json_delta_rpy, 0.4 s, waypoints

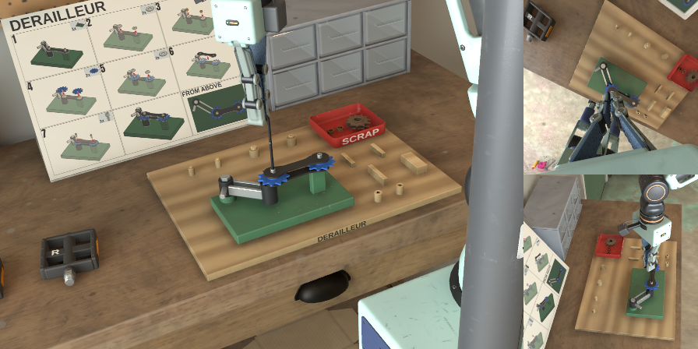R 450 127 1075, 0 0 -100, 69 -72 0, 3. Base. Camera -425 452 1555, 79 -29 -53, -40 -91 -9

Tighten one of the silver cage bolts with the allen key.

{"arm": {"position": {"x": 2.6, "y": -2.8, "z": -1.1}, "rotation": {"roll": 0.0, "pitch": 0.0, "yaw": -13.9}, "grip": 0.00}, "base": {"forward": 0.0, "left": -0.1, "turn_left": 0.0}}
